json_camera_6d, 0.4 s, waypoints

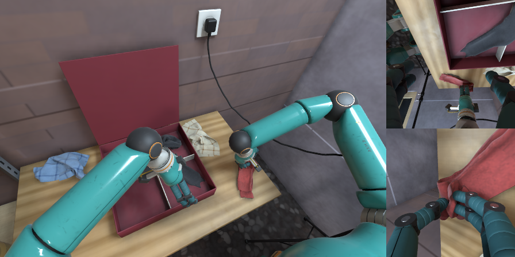R 233 132 787, 36 38 85, -78 63 5, 7, tips 0 -12 145, 12 11 147, -12 11 146. L -25 159 564, 32 54 78, -27 -74 62, 109, tips 0 64 146, 12 -63 147, -12 -63 146. Base. Camera 1447, 8 -65 -75
{"right": {"position": [0.233, 0.132, 0.787], "rotation": [0.516, 0.678, -0.524, -0.776, 0.629, 0.050], "gripper": 0.007, "thumb": [0.000, -0.012, 0.145], "index": [0.012, 0.011, 0.147], "middle": [-0.012, 0.011, 0.146]}, "left": {"position": [-0.025, 0.159, 0.564], "rotation": [-0.910, 0.404, 0.089, -0.268, -0.739, 0.618], "gripper": 0.109, "thumb": [0.000, 0.064, 0.146], "index": [0.012, -0.063, 0.147], "middle": [-0.012, -0.063, 0.146]}, "base": [0.000, 0.000, 0.000]}

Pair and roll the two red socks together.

{"right": {"position": [0.228, 0.134, 0.786], "rotation": [0.515, 0.679, -0.524, -0.841, 0.519, -0.153], "gripper": 0.018, "thumb": [0.000, -0.019, 0.146], "index": [0.012, 0.017, 0.147], "middle": [-0.012, 0.017, 0.147]}, "left": {"position": [-0.025, 0.159, 0.564], "rotation": [-0.910, 0.404, 0.089, -0.268, -0.739, 0.618], "gripper": 0.110, "thumb": [0.000, 0.064, 0.146], "index": [0.012, -0.063, 0.147], "middle": [-0.012, -0.063, 0.147]}, "base": [0.000, 0.000, 0.000]}
